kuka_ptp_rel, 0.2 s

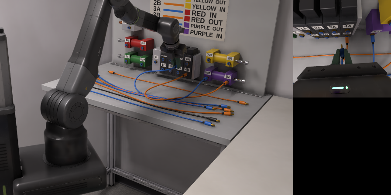R joints -33 38 68 3 44 -5, 654 311 113, 40 29 -87, 59 -81 0, 12. Torso joints 366. Base. Camera -150 -1106 565, 39 85 -36, 91 -41 4

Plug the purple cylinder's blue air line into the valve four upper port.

PTP_REL {A1 1.00, A2 1.89, A3 -3.13, A4 -0.55, A5 1.01, A6 0.97}
GRIP(0.0)
